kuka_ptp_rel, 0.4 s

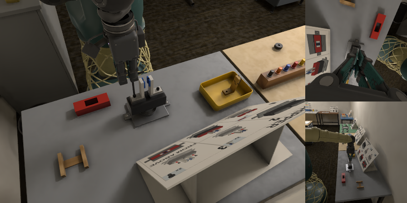R joints 150 15 38 100 -31 -67 130, 693 -40 194, -1 2 -100, -100 -5 1, 4. Torso joints 464. Camera 1069 -88 601, -55 17 -81, 30 96 0

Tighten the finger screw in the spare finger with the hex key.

PTP_REL {A1 2.27, A2 -2.30, A3 -3.36, A4 0.71, A5 3.99, A6 2.22, A7 13.45}
GRIP(0.4)
